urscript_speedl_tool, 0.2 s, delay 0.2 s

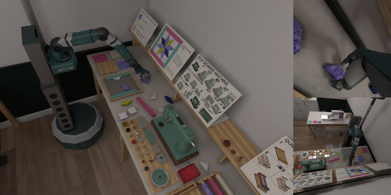R 70 1229 1296, 8 98 -19, 92 0 38, 35, tips 15 13 124, 15 81 125, 6 44 75. Base. Camera 1247, 5 75 66, 100 -7 0

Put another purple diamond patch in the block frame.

speedl(in_tool([0.005, -0.002, 0.005, 0.00, 0.00, 0.00]), a=5)
rq_move(163)
set_thumb([0.000, 0.000, 0.000])
set_index([0.000, 0.000, 0.000])
set_middle([0.000, 0.000, 0.000])
set_base([0.000, 0.000, 0.00])
